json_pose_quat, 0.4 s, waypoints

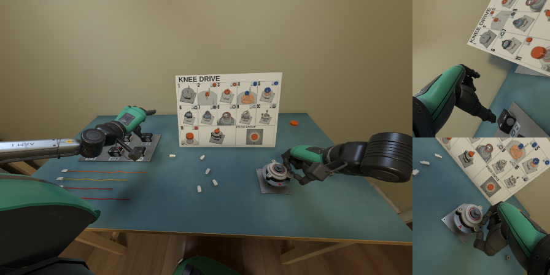R 449 -109 67, -1 -1 -100, 81 59 -1, 6, tips 17 30 106, 18 60 107, 7 43 71, -10 40 63, -21 39 57. L 459 435 132, 63 32 -70, -77 24 -59, 69, tips 15 12 123, 15 -101 125, 7 -43 75, -10 -40 66, -21 -39 60. Base. Head 22 36. Camera 135 32 452, 67 30 -68, 37 -93 -5
{"right": {"position": [0.449, -0.109, 0.067], "rotation": [0.002, -0.451, -0.892, 0.007], "gripper": 0.006, "thumb": [0.017, 0.030, 0.106], "index": [0.018, 0.060, 0.107], "middle": [0.007, 0.043, 0.071], "ring": [-0.010, 0.040, 0.063], "little": [-0.021, 0.039, 0.057]}, "left": {"position": [0.459, 0.435, 0.132], "rotation": [0.373, -0.611, 0.692, -0.095], "gripper": 0.069, "thumb": [0.015, 0.012, 0.123], "index": [0.015, -0.101, 0.125], "middle": [0.007, -0.043, 0.075], "ring": [-0.010, -0.040, 0.066], "little": [-0.021, -0.039, 0.060]}, "base": [0.000, 0.000, 0.000], "head": [0.384, 0.627]}

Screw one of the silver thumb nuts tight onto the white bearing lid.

{"right": {"position": [0.448, -0.110, 0.067], "rotation": [0.002, -0.704, -0.710, 0.003], "gripper": 0.000, "thumb": [0.020, 0.054, 0.094], "index": [0.022, 0.039, 0.094], "middle": [0.007, 0.043, 0.067], "ring": [-0.010, 0.041, 0.060], "little": [-0.020, 0.040, 0.055]}, "left": {"position": [0.459, 0.436, 0.132], "gripper": 0.070, "index": [0.015, -0.105, 0.124]}}
